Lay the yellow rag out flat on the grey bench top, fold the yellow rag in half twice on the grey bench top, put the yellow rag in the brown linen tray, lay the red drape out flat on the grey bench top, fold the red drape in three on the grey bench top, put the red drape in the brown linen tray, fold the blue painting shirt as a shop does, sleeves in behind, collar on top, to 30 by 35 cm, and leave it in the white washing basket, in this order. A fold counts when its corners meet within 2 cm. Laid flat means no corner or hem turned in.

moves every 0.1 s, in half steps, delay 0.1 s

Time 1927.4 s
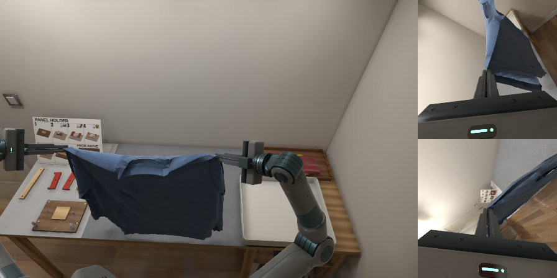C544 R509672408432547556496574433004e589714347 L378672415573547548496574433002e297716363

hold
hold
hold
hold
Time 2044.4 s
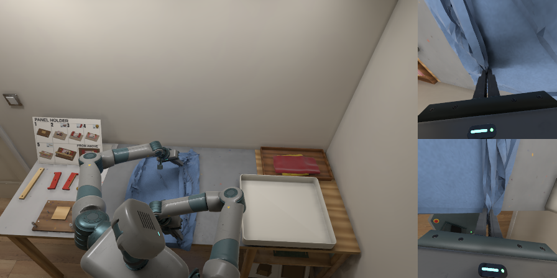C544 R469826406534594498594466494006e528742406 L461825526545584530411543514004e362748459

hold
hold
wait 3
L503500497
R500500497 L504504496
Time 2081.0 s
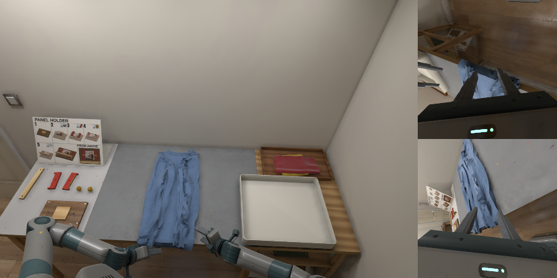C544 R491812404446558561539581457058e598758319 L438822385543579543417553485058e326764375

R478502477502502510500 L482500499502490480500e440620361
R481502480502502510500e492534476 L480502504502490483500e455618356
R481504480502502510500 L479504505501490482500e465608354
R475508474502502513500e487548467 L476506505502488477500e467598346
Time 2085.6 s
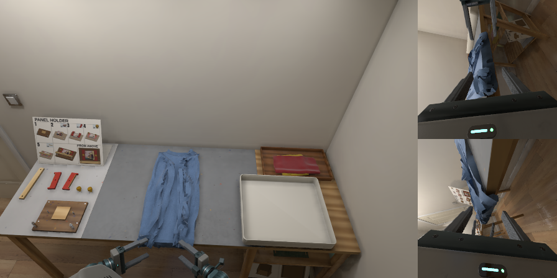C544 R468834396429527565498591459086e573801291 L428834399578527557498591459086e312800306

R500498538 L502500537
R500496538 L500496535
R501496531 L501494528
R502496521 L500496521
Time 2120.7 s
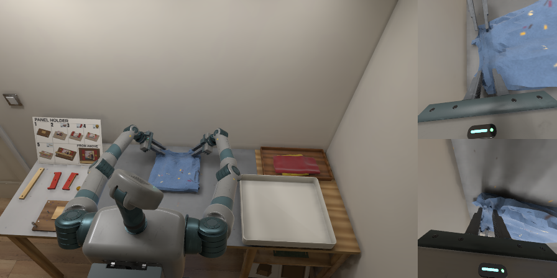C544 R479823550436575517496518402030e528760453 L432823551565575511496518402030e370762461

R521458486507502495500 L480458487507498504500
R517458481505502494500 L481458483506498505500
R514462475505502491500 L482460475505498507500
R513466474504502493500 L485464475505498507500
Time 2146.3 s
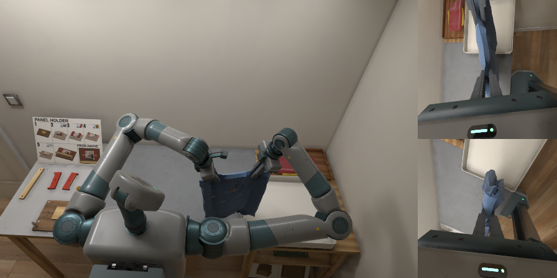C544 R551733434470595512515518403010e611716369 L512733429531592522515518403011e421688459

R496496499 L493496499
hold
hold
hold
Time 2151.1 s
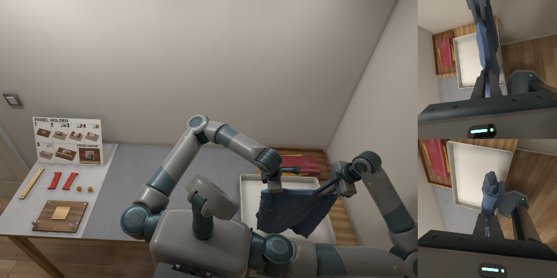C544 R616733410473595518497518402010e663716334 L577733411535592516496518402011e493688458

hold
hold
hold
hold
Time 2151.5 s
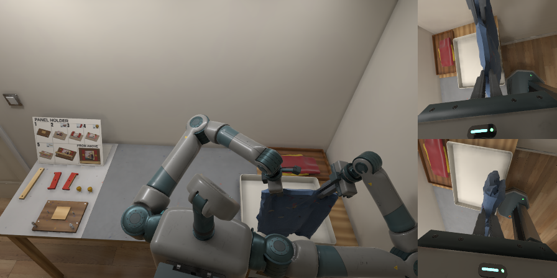C544 R616733410473595518497518402010e663716335 L576733412535592516496518402011e493688458

hold
hold
hold
hold
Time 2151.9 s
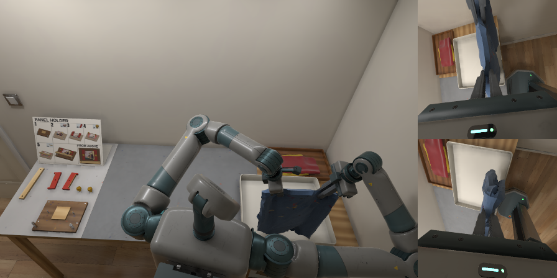C544 R616733410473595518497518402010e663716334 L577733411535592516496518402011e493688458

hold
hold
hold
hold
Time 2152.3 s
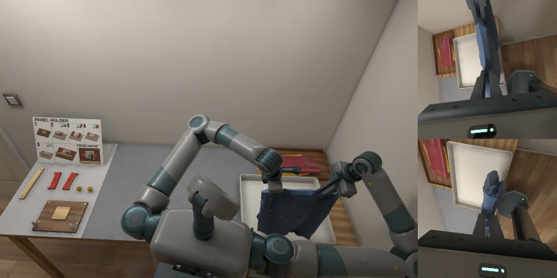C544 R616733410473595518497518402010e663716335 L576733411535592516496518402011e493688458

hold
hold
hold
hold
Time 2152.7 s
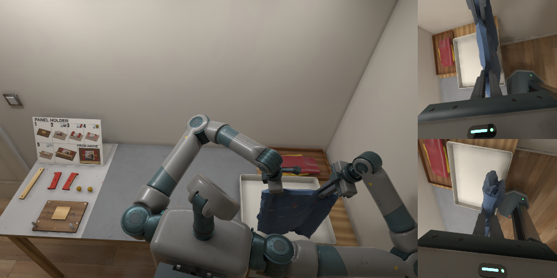C544 R616733410473595518497518402010e663716334 L576733411535592516496518402011e493688458

hold
hold
hold
hold
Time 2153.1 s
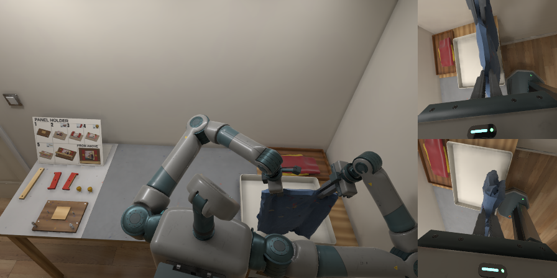C544 R616733410473595518497518402010e663716335 L576733411535592516496518402011e493688458

hold
hold
hold
hold
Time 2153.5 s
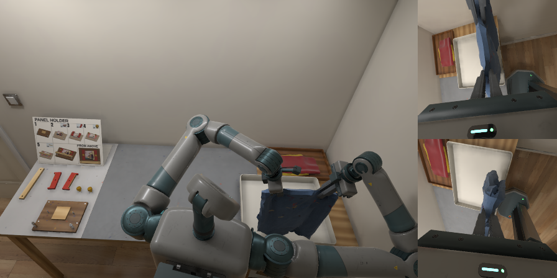C544 R616733410473595518497518402010e663716335 L576733411535592516496518402011e493688458

hold
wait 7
R497502497 L497502497
R500508497 L497508497
R500518497500502500500 L499516499
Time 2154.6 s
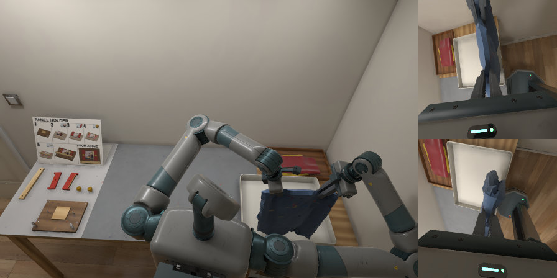C544 R616733410473595518497518402010e663716334 L576733411535592516496518402011e493688458

R501526496 L500522500500502500500
R501530496 L500528500
R501532496 L497532497
R500532494500502500500 L497534494
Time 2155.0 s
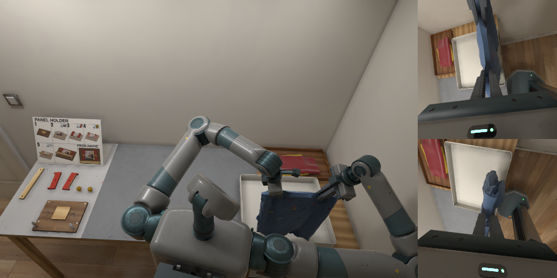C544 R617738409473595518496517402010e663717331 L577737412535592516496518402011e493690459

R498532493 L498534490
R496528486 L496530486
R496526480 L495528482
R496526480 L495524482
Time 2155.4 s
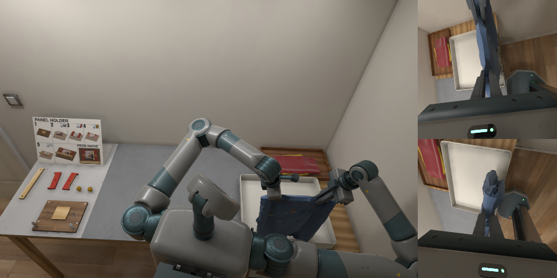C544 R617744408473595518495517402010e662716325 L577743410535592515496518402011e494694459

R495526485 L494524486
R496524499 L496524499497500500500
R498524511499500499500 L498522511
R501520523 L500520521
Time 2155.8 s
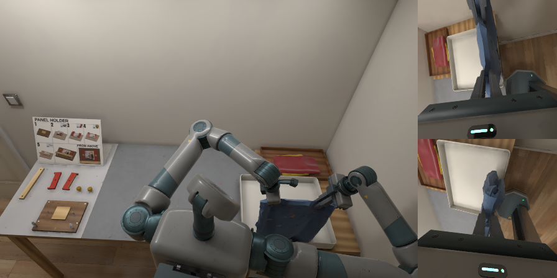C544 R617748407473595518495517402010e662716322 L577748409535593515496517402011e495697460

R501518528497500500500 L498516526497500500500
R501514528 L497516527
R499514528497500500500 L497514527497500500500
R497512527 L499514528
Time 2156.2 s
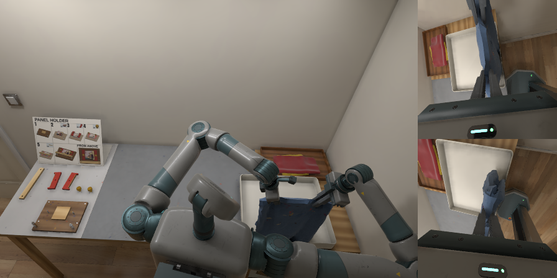C544 R617752412473595516495515401010e663718327 L577751414534593513496516401011e492700462

R496512529499500499500 L497512530499500499500
R497510530499500499500 L497512530497500500500
R499512531497500500500 L497512530496500499500
R500512533 L496512531
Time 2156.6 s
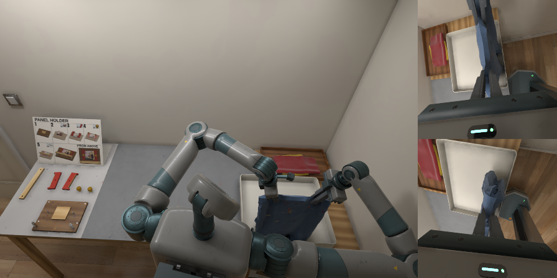C544 R617754416473595515496514401010e663719331 L577753418534593512496514401011e490702464

R501514531496500499500 L496514531
R500514530 L497516530497500500500
R499516528 L499516528
R499516528499502499500 L499516528497500500500
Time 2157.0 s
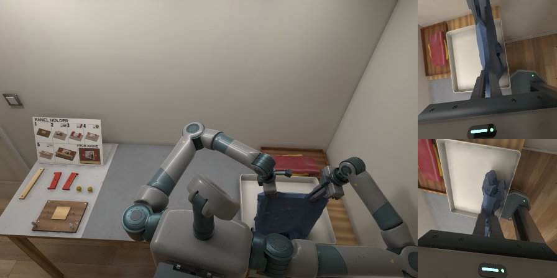C544 R618757422473595513496512401010e664722339 L577756424534593510496512401011e486706466

R496516529497502500500 L500514527497500500500
R497516527 L498516526
R497516527496500499500 L497516527496500499500
R497516527 L497518527
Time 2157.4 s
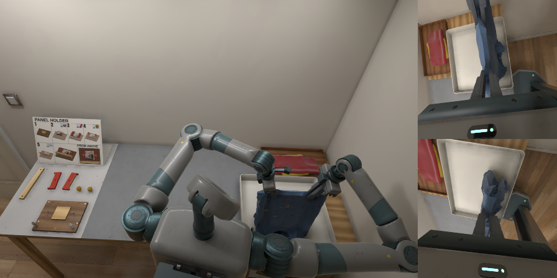C544 R618760427473596511495510401010e664724345 L578759429534594509496511401011e484709468

R497516524496500499500 L497518527496500499500
R500516524 L498520526
R500516521 L498520523497500500500
R501514517497500500500 L499516518497500500500
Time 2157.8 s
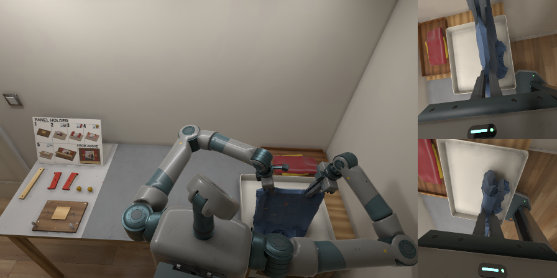C544 R618763431473596509495508400010e663726350 L578763433534594507496508400011e481713469

R499510513 L499510513
R499506507 L499504507
hold
hold
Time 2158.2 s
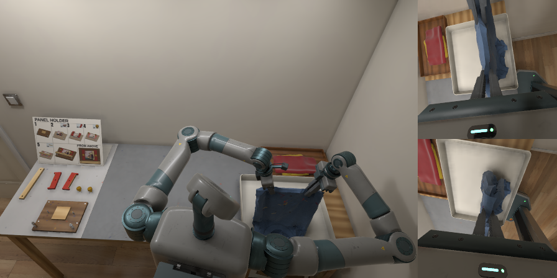C544 R618765433473596508495507400010e663727352 L578765435534594506496508400011e480714470

hold
hold
R499496499
hold
hold
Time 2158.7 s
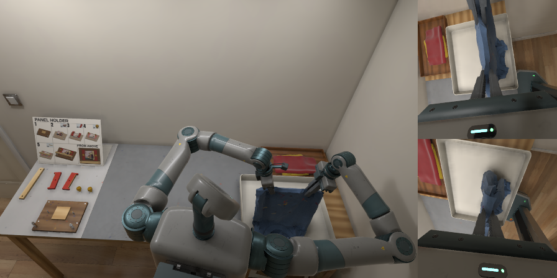C544 R618765433473596508495507400010e663727352 L578765435534594506496508400011e480714470

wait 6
R496490496 L496492496
R495484493501500499500 L495488493500502500500
R495476487 L494480486
R496472480504500498500 L493474480503502500500
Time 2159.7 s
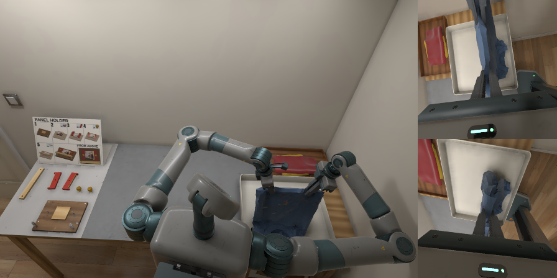C544 R618763433473596509495508400010e663727351 L578764435534594506495508400011e480713470

R496472475 L493472472
R497476470506500500500 L494474468504500498500
R496478466 L494480462506500500500
R495482463506500500500 L495484461
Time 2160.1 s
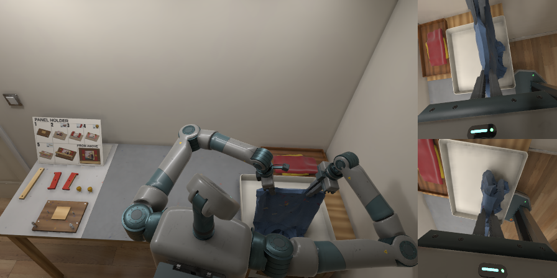C544 R618760428473596511495510401010e663725347 L578760430535593508495510401011e482710468

R495484461 L495486461506500500500
R495486458506500500500 L495488461
R497486459 L495488461506500500500
R497488459506500500500 L495488461
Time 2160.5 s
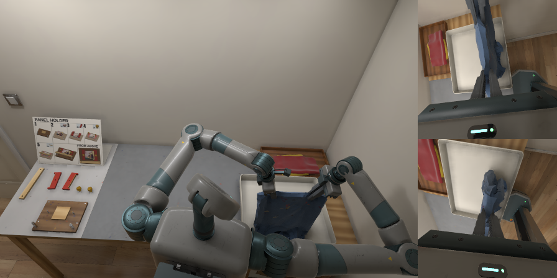C544 R617758422474595514495513401010e664722338 L577758424535593510495513401011e486707467

R497490459 L495488458506502500500
R497490459504500501500 L495488458
R497490459504500501500 L495490458506500500500
R495490461 L495490461
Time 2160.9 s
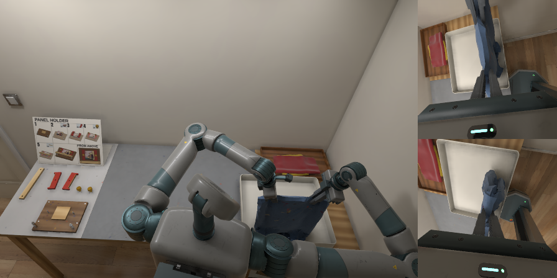C544 R617757417473595516495515401010e663720332 L577757419535593512495515401011e489705465

R496490466504500498500 L494492468
R497492473 L495494476503500500500
hold
hold
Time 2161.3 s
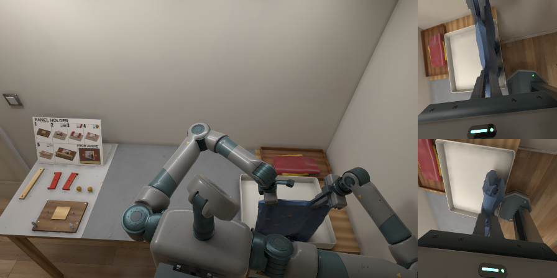C544 R617756412474595518495517402010e662717324 L577756414535593514495517402011e492703463

hold
hold
hold
hold
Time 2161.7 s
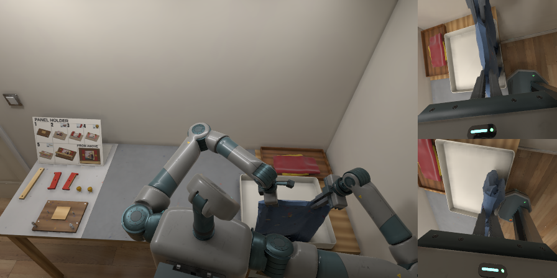C544 R617756411474595518496517402010e662717323 L577756413535593514495517402011e493703462

R498496496
hold
hold
hold
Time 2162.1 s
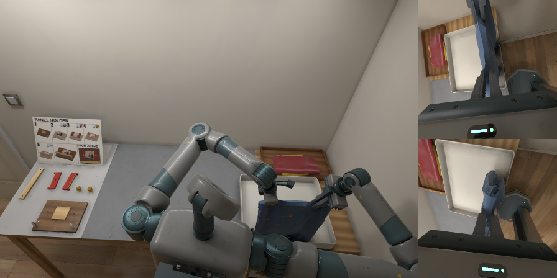C544 R617756411474595518496517402010e662717323 L577756413535593514495517402011e493702462

hold
hold
hold
hold
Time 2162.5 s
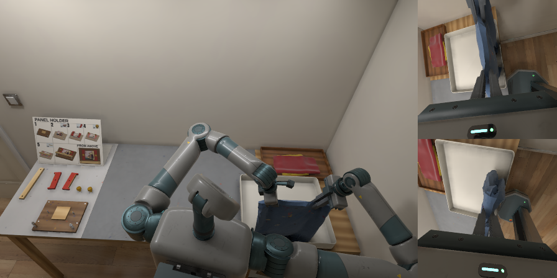C544 R617756411474595518496517402010e662717323 L577756413535593514495517402011e493702462

hold
hold
hold
hold
hold
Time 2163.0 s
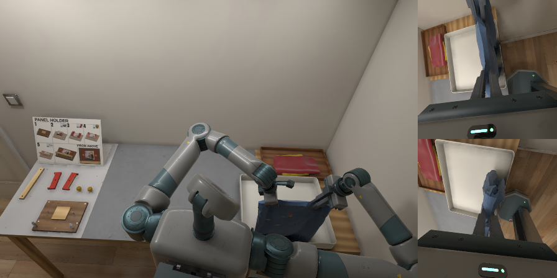C544 R617756411474595518496517402010e662717323 L577756413535593514495517402011e493702462

R497498500 L496498499
R498508509500500500500 L496508507
R495520520499500501500 L497522519497500500500
R495538538496500502500 L497538536494500500500
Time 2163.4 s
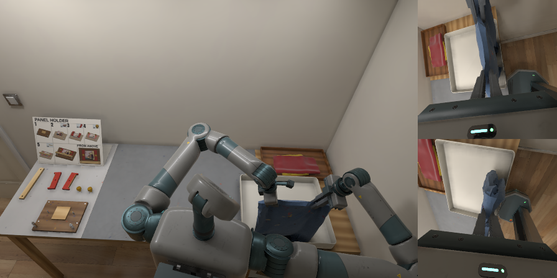C544 R617757412473595518496517402010e662718324 L577757414535593514495517402011e492704463

R496552555493500502500 L498550552494500500500
R498560568492502500500 L497558565493500499500
R497560575493502499500e504536590 L498560574493500499500
R499556578493502499500 L499560575492500500500
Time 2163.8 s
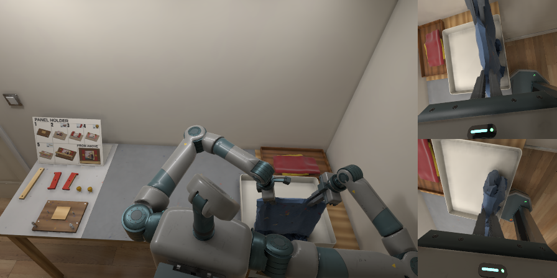C544 R617767422472595513495512401010e664723336 L577766424535593510495513401011e486712467

R501552579493500499500 L501556576492500500500
R504552579490500499500 L501552579490500499500
R505556580490500499500 L500552581490500499500
R504556582489500498500 L500552581487500499500
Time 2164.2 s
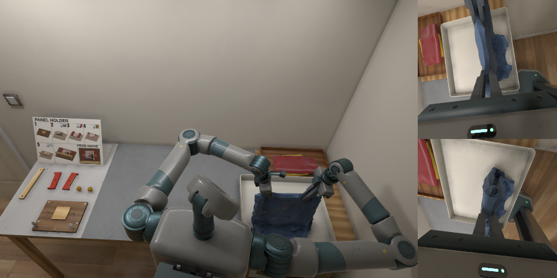C544 R618776436472596508495507400010e663729352 L578776437534594505495507400011e478721471

R501552579489500498500 L499550575487500499500
R497540562490500499500 L499540561489500501500
R496528543493500499500 L498528544
R495514523 L497514524
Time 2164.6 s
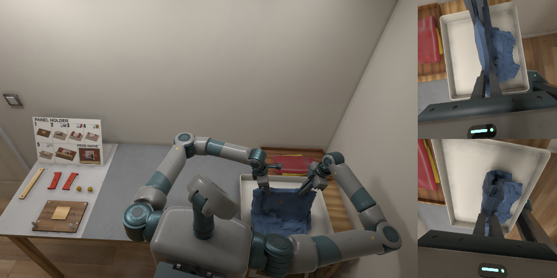C544 R618784447472596502495501400010e660735365 L578783448534594499495501400011e474727472

L498506509499500499500
hold
R499498499
hold
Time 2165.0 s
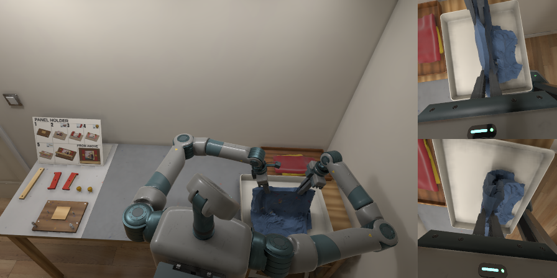C544 R618784448472596502495500400010e659736367 L578784450534594498495500400011e473728472

hold
L497496497
hold
L498494496
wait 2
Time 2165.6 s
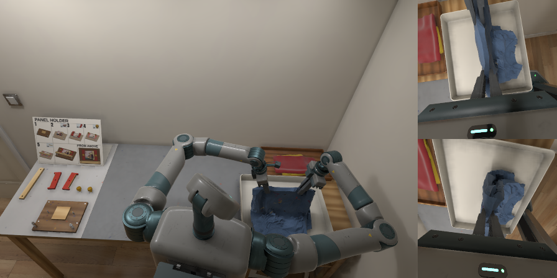C544 R618785448472596502495500400010e659736367 L578784450534594498495500400011e473728472

hold
hold
R497502503499500499500 L499502501
R498506509496500499500 L500508508497500500500
R498516517 L501520520494500500500
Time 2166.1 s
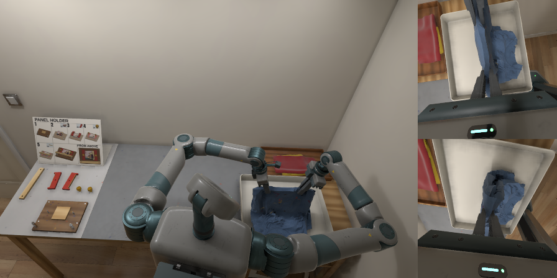C544 R618785449472596501495500400010e659736367 L579784450534594498495500400011e473728472

R501522525493500499500 L500528530
R501526531493502499500 L499532537492498500500
R502526534493502499500 L499532540
R503528535493500499500 L502532540492498500500
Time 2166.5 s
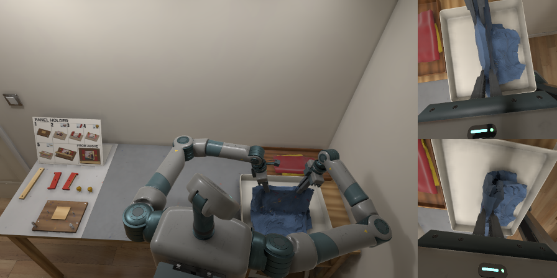C544 R619789454472596497495496400010e657738374 L579790455534594494495496400011e472732472

R504532534493500499500 L500532538492500500500
R503534532493500499500 L500532535492500500500
R502534534490500499500 L499534534493500499500
R502532534 L497532533493500499500
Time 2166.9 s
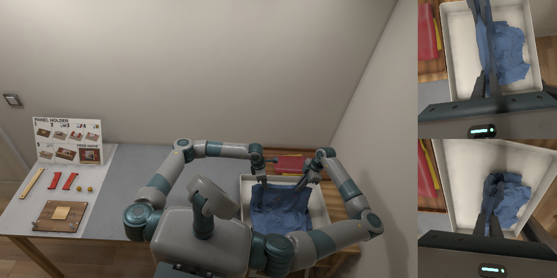C544 R620795460472596493495491401010e654741381 L580795462533594490495491401011e472737471

R503532535493500499500 L497530533493500499500
R500532533493500499500 L497530533492500500500
R499532531490500499500 L496532531492500500500
R497532530490500499500 L497532533492500500500
